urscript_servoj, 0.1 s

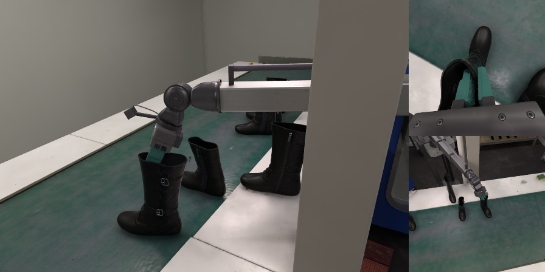R joints 1 223 238 10 -64 -15, 991 9 214, 43 14 -89, 21 -98 -5, 8. Torso joints 727. Base. Camera 749 682 596, 14 -90 -42, -99 -12 -6
servoj([0.0207, 0.223, 0.238, 0.1700, -1.1251, -0.2628])
rq_move(232)
set_torso([0.727])
set_base([0.000, 0.000, 0.0000])

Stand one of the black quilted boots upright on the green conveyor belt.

servoj([0.0208, 0.226, 0.238, 0.1707, -1.1344, -0.2612])
rq_move(255)
set_base([0.000, 0.000, -0.0001])
